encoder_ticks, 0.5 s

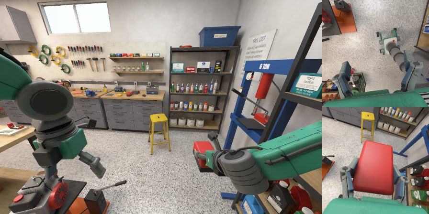R joints 114 39 54 137 -148 -77 -66, 496 -201 264, 81 0 -59, 0 -100 0, 77. L joints 170 12 19 132 -21 -44 32, 337 227 352, 0 0 -100, 0 -100 0, 116. Torso joints 492. Base. Head 0 22. Camera 137 -1 633, 93 0 -38, 0 -100 0
3342,2495,2664,3611,362,1174,1294,77,3984,2185,2262,3551,1808,1546,2417,116,492,0,0,2048,2048,2298

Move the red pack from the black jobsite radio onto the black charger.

3344,2495,2665,3614,362,1170,1295,68,3985,2186,2261,3553,1807,1546,2417,116,492,158,-45,2077,2048,2298
